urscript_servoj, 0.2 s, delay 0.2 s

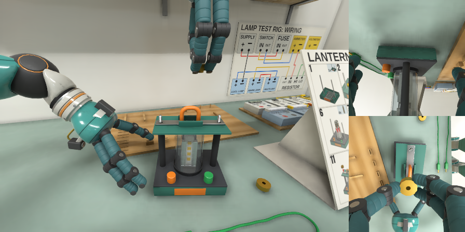R joints 111 60 -87 105 111 -84 -105, 424 -134 1065, 0 0 -100, -99 16 0, 16, tips 0 -17 145, 12 16 146, -12 17 146. L joints 70 40 -70 83 -64 56 24, 447 -27 879, -20 -69 -69, 96 -27 0, 126, tips 0 75 145, 12 -74 146, -12 -74 146. Torso joints 485. Base. Head -16 24. Camera 197 -25 1077, 88 -25 -41, -27 -96 0
servoj([1.9420, 1.0451, -1.5191, 1.8395, 1.9323, -1.4630, -1.8262]) # right
rq_move(223) # right
set_thumb([0.000, -0.017, 0.145]) # right
set_index([0.012, 0.016, 0.146]) # right
set_middle([-0.012, 0.017, 0.146]) # right
servoj([1.2283, 0.7048, -1.2152, 1.4536, -1.1208, 0.9694, 0.4239]) # left
rq_move(0) # left
set_thumb([0.000, 0.075, 0.145]) # left
set_index([0.012, -0.074, 0.146]) # left
set_middle([-0.012, -0.074, 0.146]) # left
set_torso([0.485])
set_base([0.000, 0.000, 0.0000])
set_head([-0.2780, 0.4186])

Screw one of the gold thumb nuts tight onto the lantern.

servoj([1.8709, 0.8188, -1.4855, 1.7228, 1.8511, -1.4345, -2.1839]) # right
rq_move(253) # right
set_thumb([0.000, -0.006, 0.141]) # right
set_index([0.012, 0.008, 0.143]) # right
set_middle([-0.012, 0.007, 0.143]) # right
servoj([1.2255, 0.7006, -1.2168, 1.4480, -1.1199, 0.9702, 0.4220]) # left
set_thumb([0.000, 0.075, 0.146]) # left
set_index([0.012, -0.074, 0.147]) # left
set_middle([-0.012, -0.074, 0.147]) # left
set_torso([0.487])
set_head([-0.2768, 0.4185])
